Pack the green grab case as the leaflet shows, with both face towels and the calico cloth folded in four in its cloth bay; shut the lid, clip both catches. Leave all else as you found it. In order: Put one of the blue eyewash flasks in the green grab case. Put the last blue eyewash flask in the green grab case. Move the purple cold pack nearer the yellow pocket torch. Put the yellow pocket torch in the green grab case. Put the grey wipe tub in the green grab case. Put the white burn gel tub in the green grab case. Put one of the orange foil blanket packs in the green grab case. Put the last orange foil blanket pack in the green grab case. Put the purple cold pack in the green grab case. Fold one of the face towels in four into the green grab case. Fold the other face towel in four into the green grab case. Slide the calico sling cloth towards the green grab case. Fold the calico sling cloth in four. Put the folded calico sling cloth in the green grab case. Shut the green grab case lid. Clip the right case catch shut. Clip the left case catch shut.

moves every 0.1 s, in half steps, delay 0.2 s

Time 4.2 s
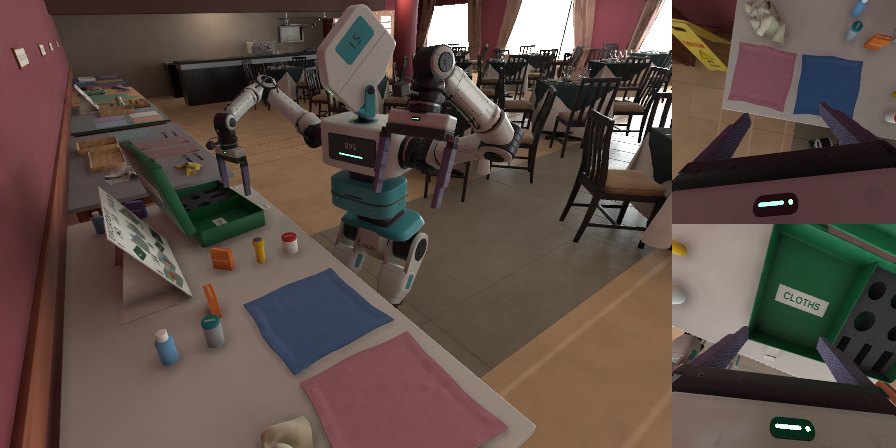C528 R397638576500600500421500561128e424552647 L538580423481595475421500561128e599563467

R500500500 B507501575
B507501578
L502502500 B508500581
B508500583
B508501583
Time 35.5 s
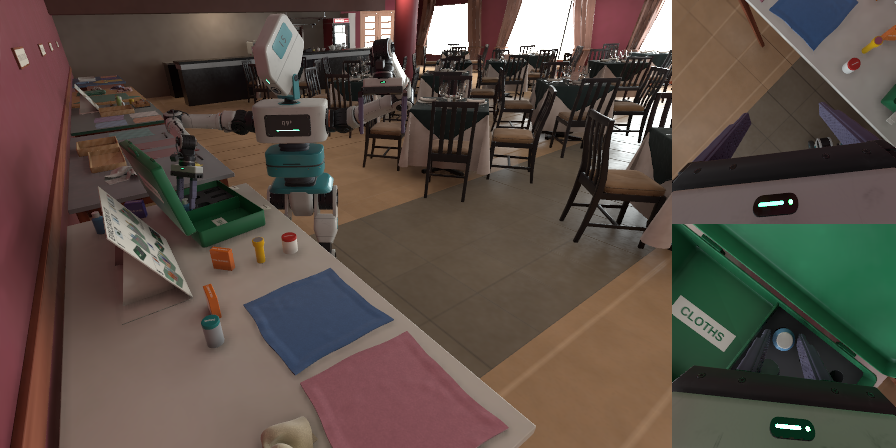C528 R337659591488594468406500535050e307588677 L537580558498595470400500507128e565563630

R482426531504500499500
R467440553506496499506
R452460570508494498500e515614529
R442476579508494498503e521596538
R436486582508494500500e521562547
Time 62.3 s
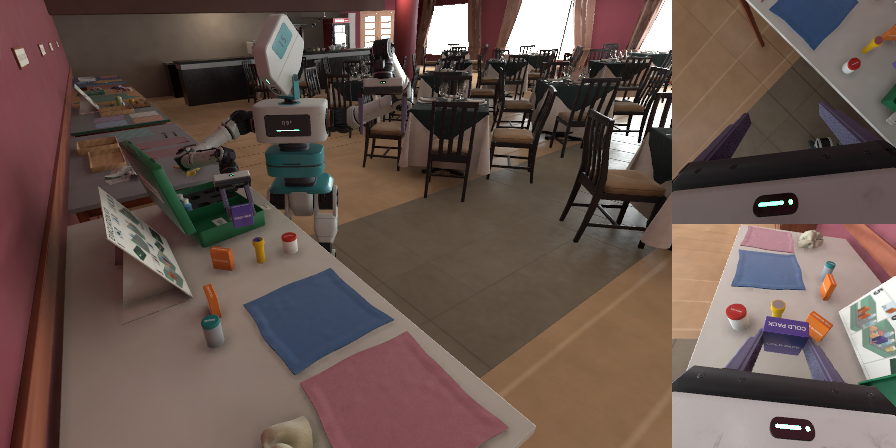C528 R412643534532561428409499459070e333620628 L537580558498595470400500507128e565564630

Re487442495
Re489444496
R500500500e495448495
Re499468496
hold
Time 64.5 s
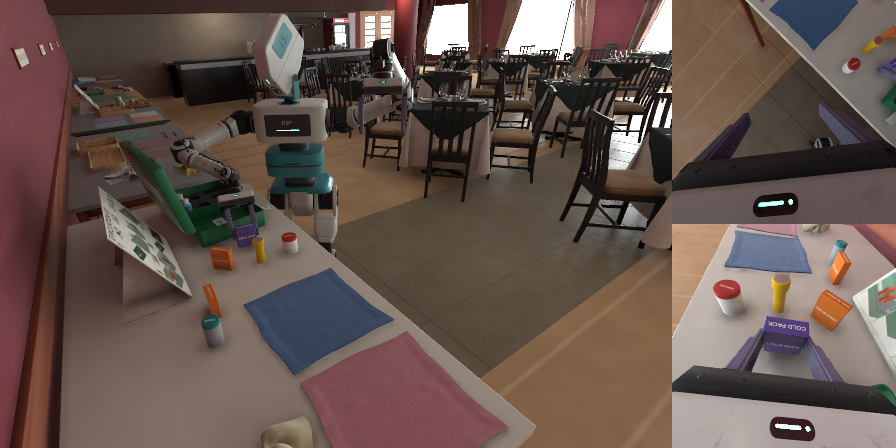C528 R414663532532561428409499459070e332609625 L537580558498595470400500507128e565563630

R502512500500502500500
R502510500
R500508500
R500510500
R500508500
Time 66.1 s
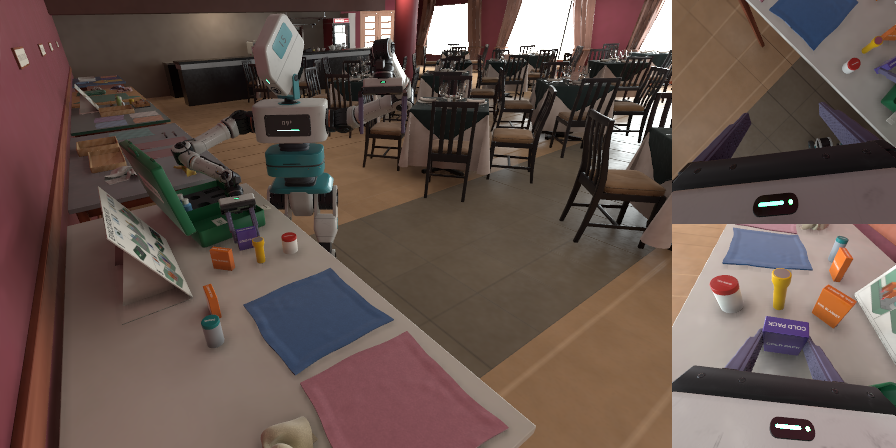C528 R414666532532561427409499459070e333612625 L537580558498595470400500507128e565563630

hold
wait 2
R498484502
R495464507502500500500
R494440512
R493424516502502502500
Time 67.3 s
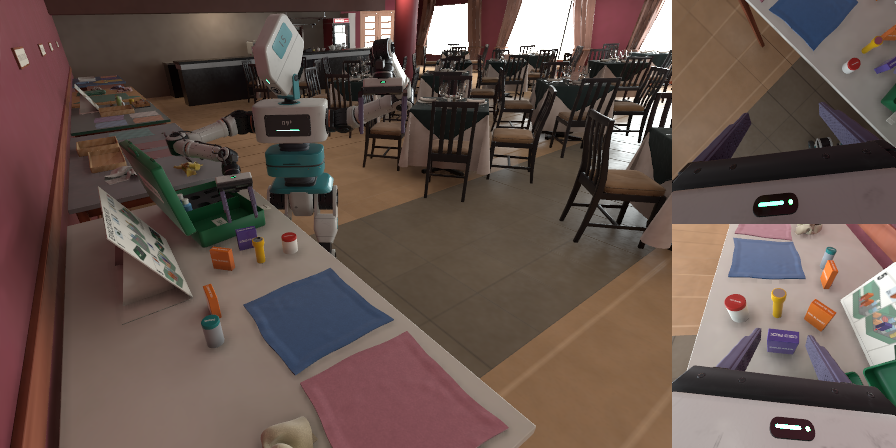C528 R411646539527566430407501464084e329600626 L537580558498595470400500507128e565563630

R486474558530522506496
R487476560530522506500
R487480560530522506500
R489486560528522504500
R489488560527524502496
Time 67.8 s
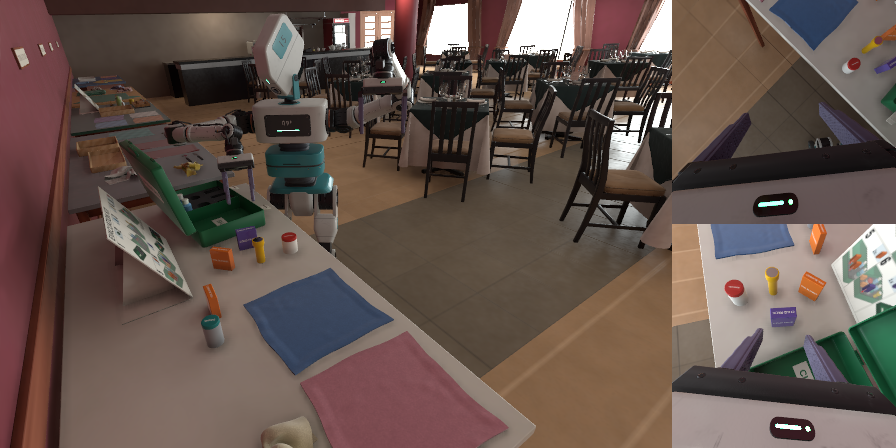C528 R407637555512584446402502483077e332590623 L537580558498595470400500507128e565563630

R489492562529524500500e511478493
R489496562529524500500e507480496
R489500562527524500500
R491502561524526499495
R493504561524526497500
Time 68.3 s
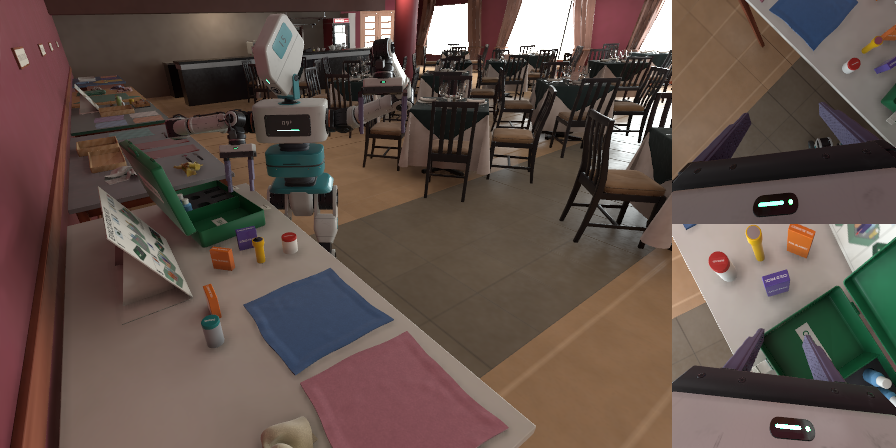C528 R404634571501595468400503505073e335584621 L537580558498595469400500507128e565563630

R493506561526526496500
R493506561526526496500
R493506559524524497500
R494504548518518498500
R497504533512514497497
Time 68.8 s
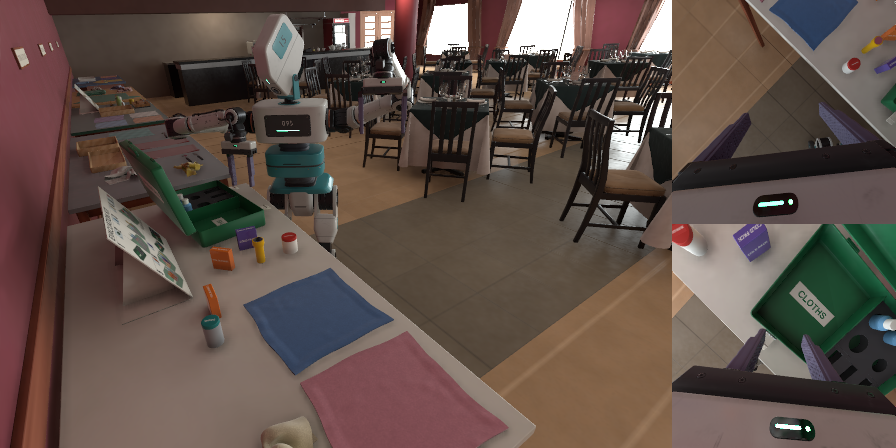C528 R402635588499600491405502530068e334584621 L537580558498595470400500507128e565564630

R500502516508508498500
hold
hold
hold
hold
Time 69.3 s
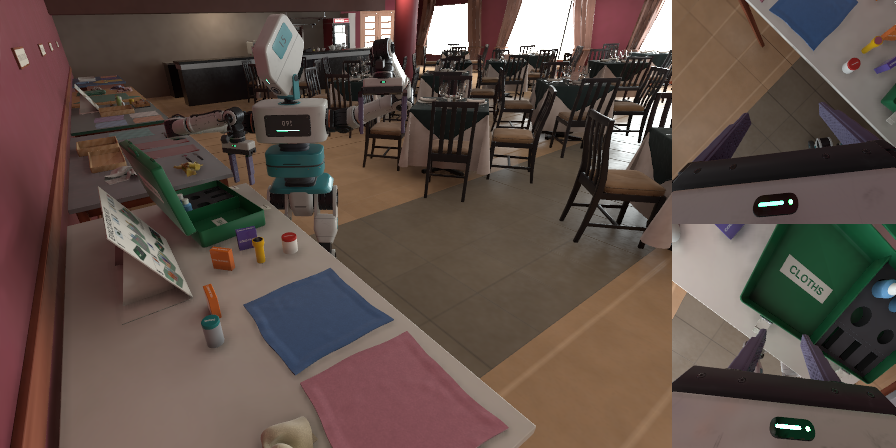C528 R401636596500600501408500540065e333585622 L537580558498595469400500507128e565564630

hold
B500500503
B501500512
B503500524
B504500537
R502500498 L502500502 B505500548
R502500500 L503500503 B506500558
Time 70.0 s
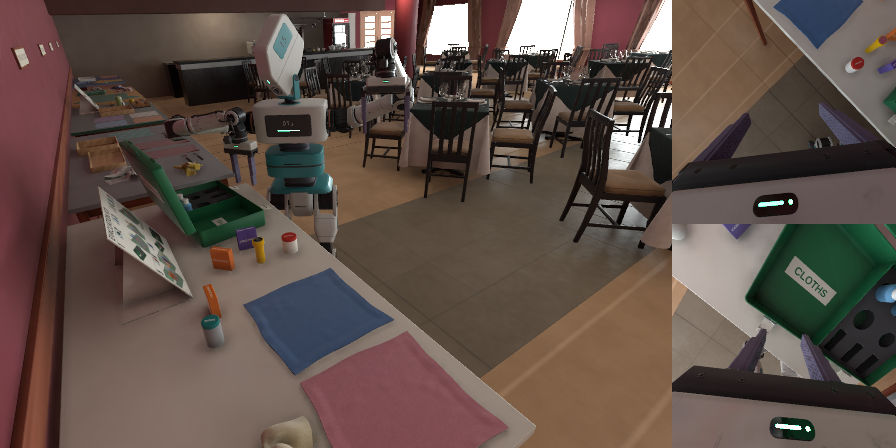C528 R405636594500600501407500537065e335585618 L541580561499595469400500503128e567563634

L502500502 B507501565
R502500500500498500500 B507501571
B508501574
L500500502 B508500575
B508500574
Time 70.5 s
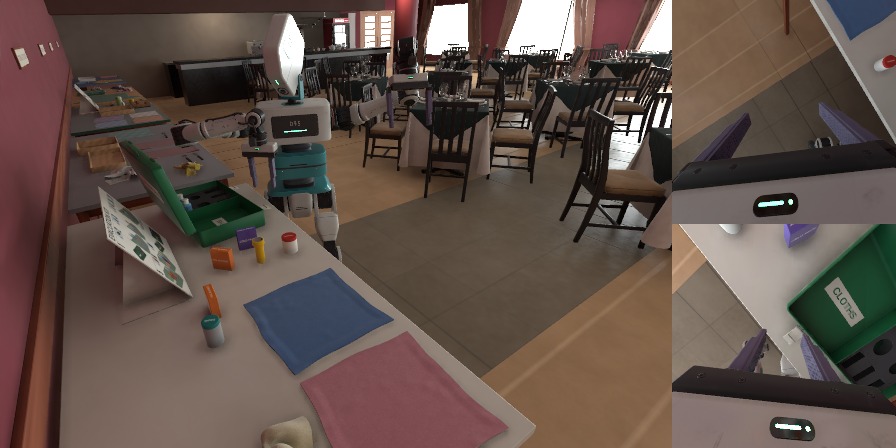C528 R427636584500600501401500514065e354585591 L568580583506595470402500481128e576564660

B507500571
B507501565
B506501557
L500500498 B505500548
R498500500 B504500537
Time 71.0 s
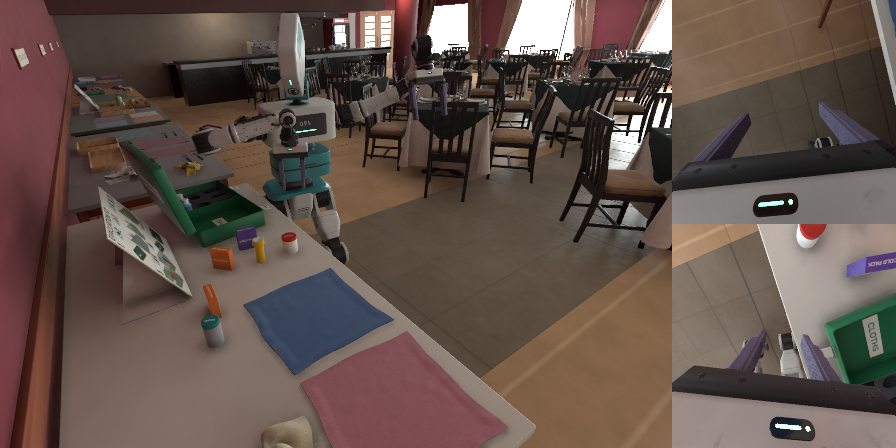C528 R457636578500600501401500487065e384585566 L592580616514595473411500455128e579564692

B502500524
L500500498 B501500511
R498500498 L497500497 B503500503
B510500500
R500502498500502500500 L502500498 B520500499
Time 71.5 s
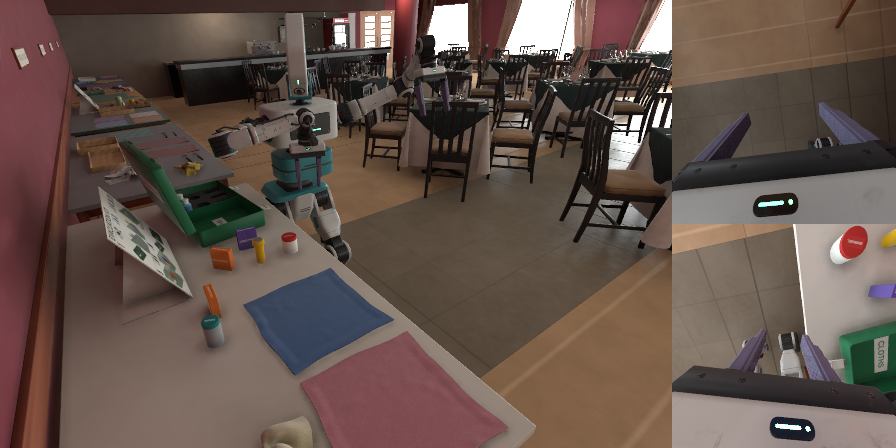C528 R470636579499600501403500475065e400585557 L600580632517595474417500444128e577564706

B530500500
R502502498500500500500 B539500500
R502500500 B546500500
B553500500
B558500500
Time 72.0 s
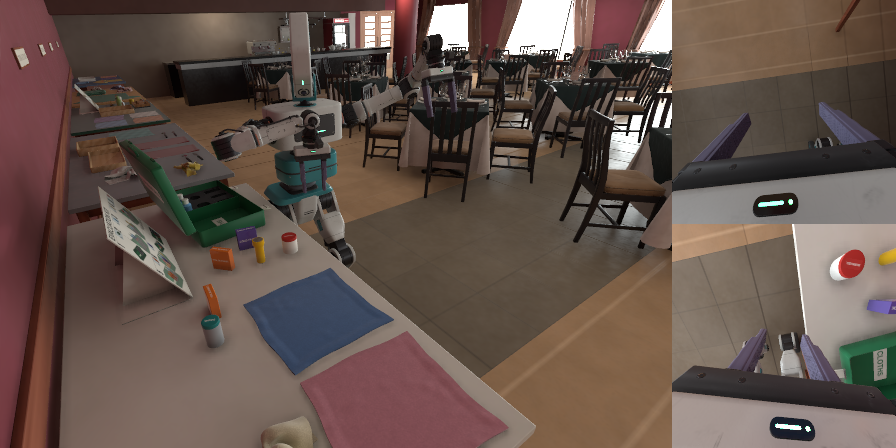C528 R476636568500600500403500475065e406585547 L607580622517595475417500444128e584564695

B562500500
B565500500
B568500500
B568500500
B567500500
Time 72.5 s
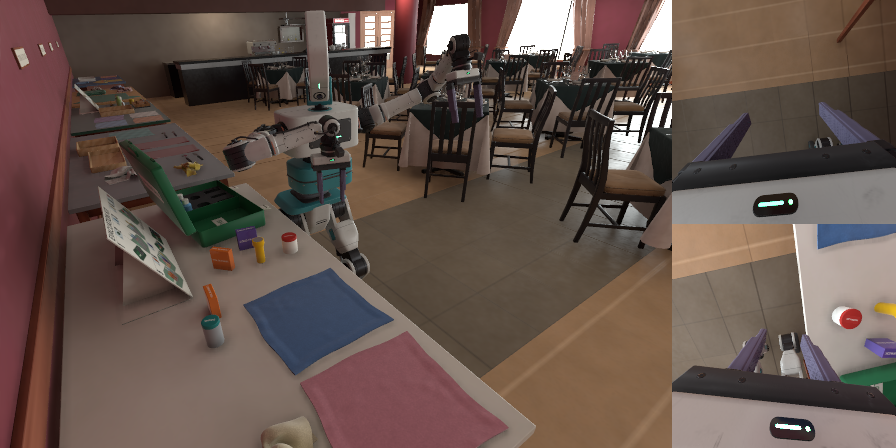C528 R494636541500600500403500475065e424585520 L625580595517595475417500444128e602563668

B565500500
B561500500
B556500500
B550500500
B544500500
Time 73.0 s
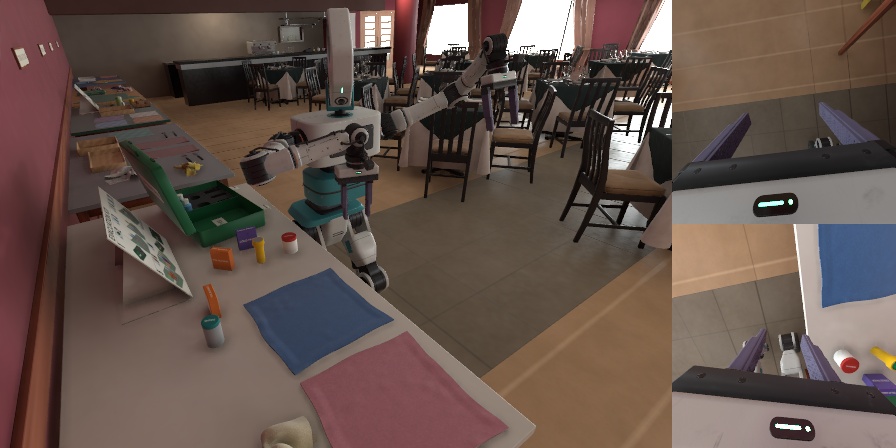C528 R515636511500600501403500475065e444585490 L645580564517595475417500444128e622563638

B536500500
B527500500
B518500500
B508500500
B503500494
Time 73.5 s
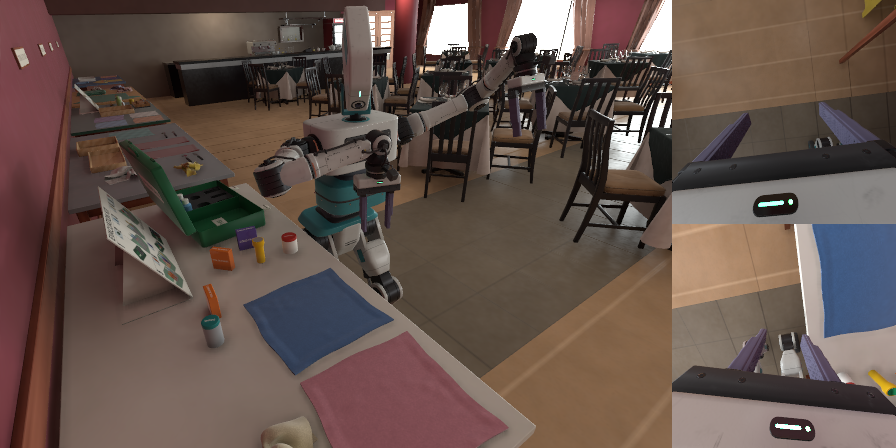C528 R527636492500600501403500475065e457585471 L658580545517595475417500444128e635563619

B503500479
R498500498 L498500498 B506500461
L499502494 B508500447
L499500494 B510499440
B510499441
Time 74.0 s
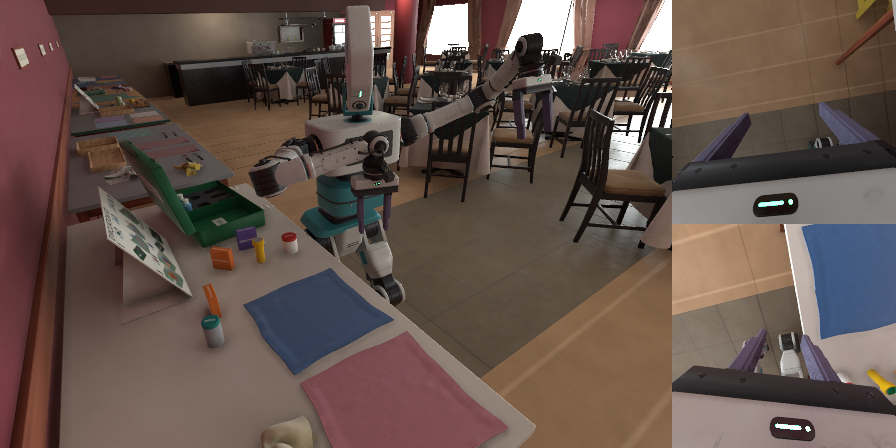C528 R523636489500600500402500481065e451585472 L656580534516595473414500450128e638564609

B509500449
B506500462
L503500503 B503500480
L501500504
R502500502 L503500505 B500500500
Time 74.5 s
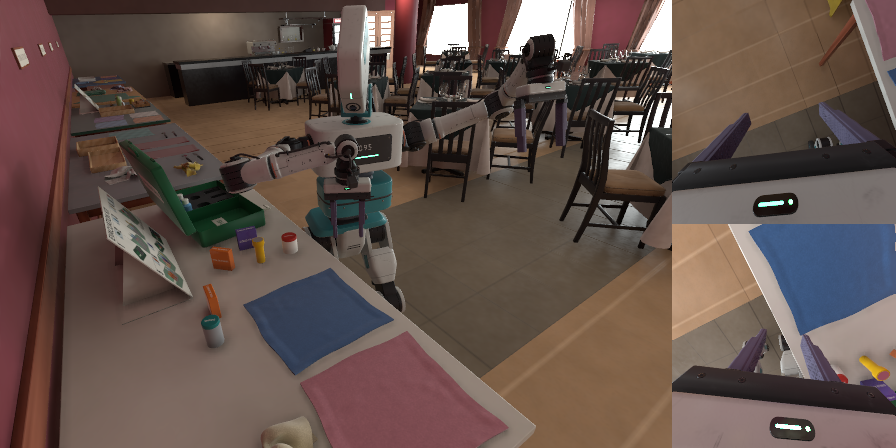C528 R504636483500600501400500501065e431585481 L644580500510595471405500468128e641563578

B500500498
B501500495
L498500498 B501500493
B501500492
B501500491
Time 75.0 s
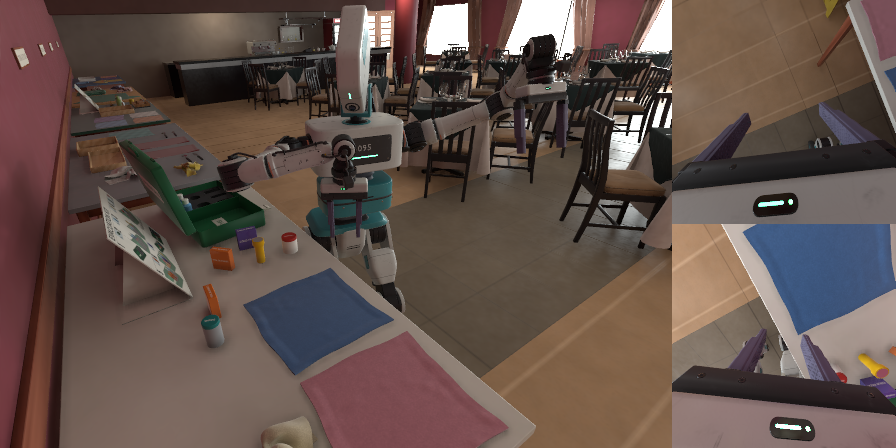C528 R503636483500600501400500503065e429585482 L643580499510595471405500469128e641564576

B502500490
B502500489
B502500488
B502500486
B502500485
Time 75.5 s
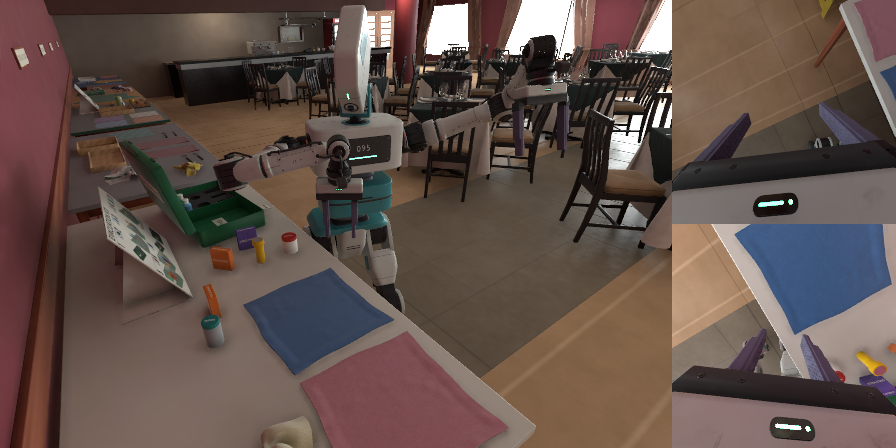C528 R499636483500600501400500506065e426585484 L640580493509595471404500473128e641564570

B502500485
B503500484
B503500484
B503500483
B503500483
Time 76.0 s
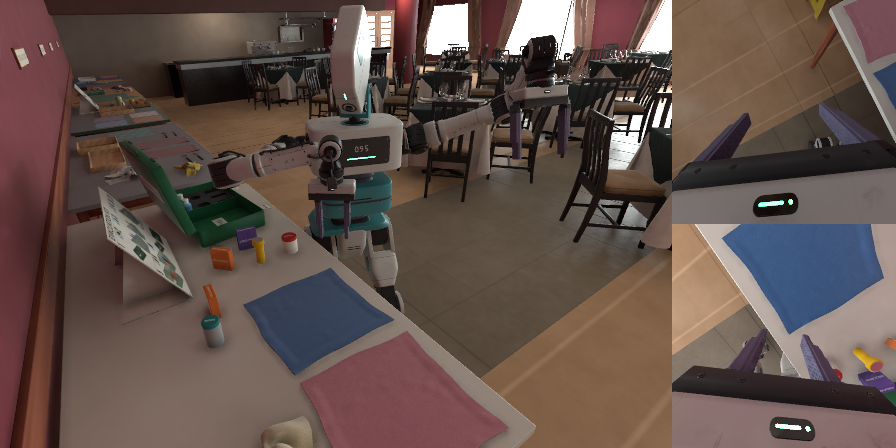C528 R494636482500600501401500512065e421585488 L635580485507595470402500478128e640564562

B503500482
B502500483
B502500483
B503500483
B503500483
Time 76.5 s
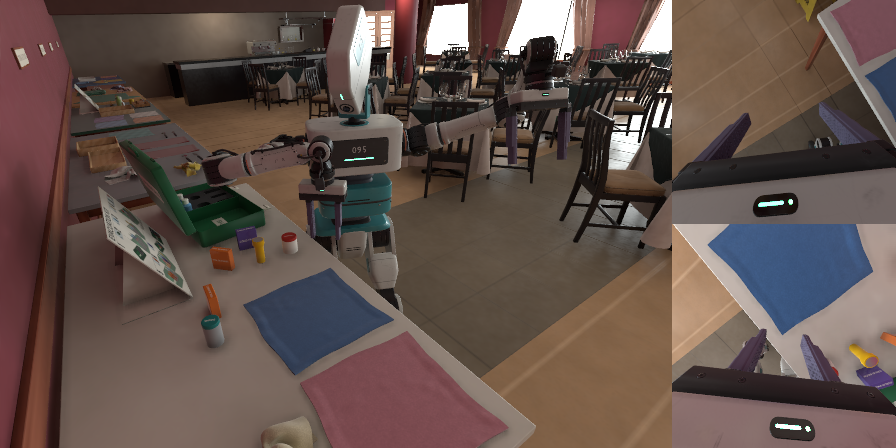C528 R488636482500600501402500519065e415585492 L628580475505595470401500485128e639564552

B503500484
B502500484
B502500485
B502500486
B502500487
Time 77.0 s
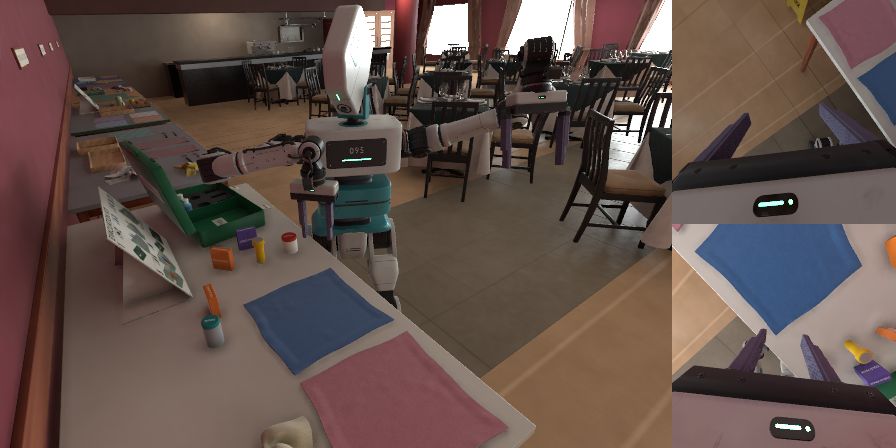C528 R482636482500600501403500525065e410585497 L621580466503595470400500491128e637564542

B502500488
B502500489
B502500490
B501500492
B501500493
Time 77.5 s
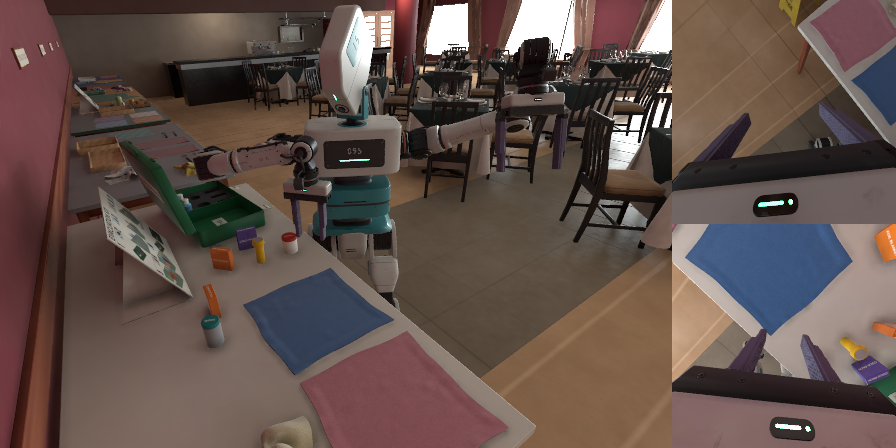C528 R477636483500600501404500529065e406585501 L616580460501595470400500496128e635564535

B501500495
B501500496
hold
hold
hold
